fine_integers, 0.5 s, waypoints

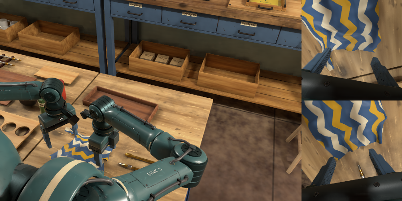R 431 -85 44, 3 3 -100, 99 -11 3, 74. L 441 88 47, 0 0 -100, -86 51 0, 89. Base. Camera -148 -415 816, 74 23 -63, 33 -94 4
43058,-8520,4392,23391,20951,628,7398,44071,8818,4703,15599,-27251,-38,8932,0,0,0

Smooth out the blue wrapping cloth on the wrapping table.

43431,-8762,2820,20791,23556,141,7098,43535,8834,3216,17747,-25912,-20,8932,0,-21,-1
